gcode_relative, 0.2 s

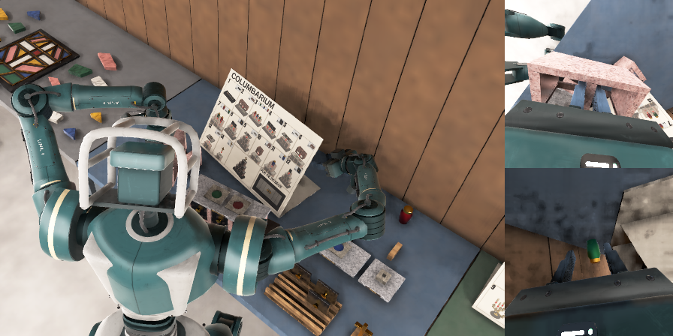R 613 -371 52, 53 59 -61, -75 66 -1, 53. L 399 107 212, 0 0 -100, 100 3 0, 14. Base. Camera -551 -299 1308, 65 9 -75, 19 -98 4

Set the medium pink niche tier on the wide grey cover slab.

T2 G91 G1 X-3.3 Y-12.8 Z1.6 A0.1 B0.1 C-7.7 S0.0
